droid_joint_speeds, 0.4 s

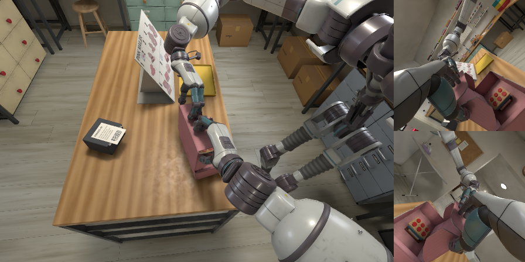R joints 114 66 -99 110 -30 41 82, 640 -143 1036, 26 49 -83, -23 87 43, 79, tips 22 7 153, 29 106 155, 6 105 154. L joints 107 55 -91 117 -55 27 111, 632 4 1036, 30 -47 -83, 17 88 -44, 78, tips 22 -7 153, 29 -106 155, 6 -106 154. Torso joints 458. Base. Camera 774 295 1574, -21 -52 -83, -96 29 6

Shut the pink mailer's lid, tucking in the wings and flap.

[0.04, -0.02, -0.02, 0.01, -0.07, 0.01, 0.06, 0.47, -0.002, 0.005, 0.000, 0.000, 0.000, 0.000, 0.000, 0.000, 0.000, 0.08, -0.02, -0.07, 0.01, -0.10, 0.01, 0.10, 0.48, 0.000, -0.005, 0.000, 0.000, 0.004, 0.000, 0.000, 0.004, 0.000, 0.000, 0.000, 0.000, 0.000]
